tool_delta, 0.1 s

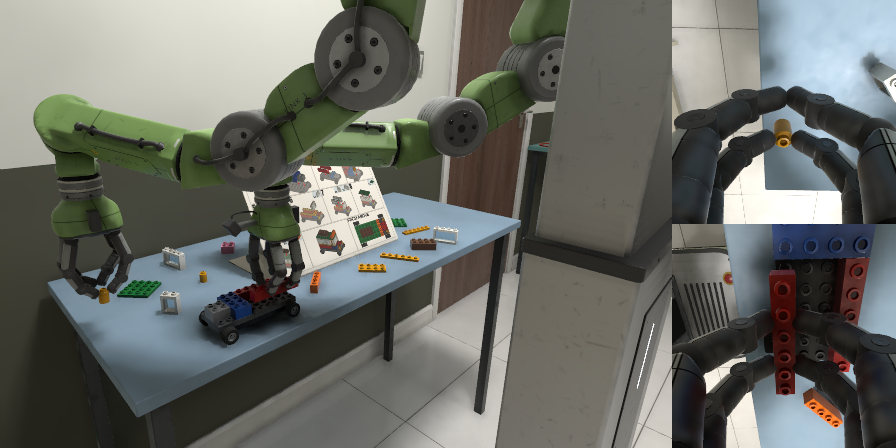R -108 341 703, 0 100 0, -68 0 73, 9, tips 19 -12 145, 18 12 145, -18 13 145, -18 -13 146. L -388 313 639, 0 100 0, 73 0 69, 0, tips 19 8 145, 18 -5 144, -18 -14 146, -18 13 146. Base. Camera 413, 0 31 95, 100 0 0

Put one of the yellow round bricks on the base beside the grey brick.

R500500505499500501491t500520490i500470482m500473486r500526487 L500500500t500499499i500503499m500509497r500490496 B500500500
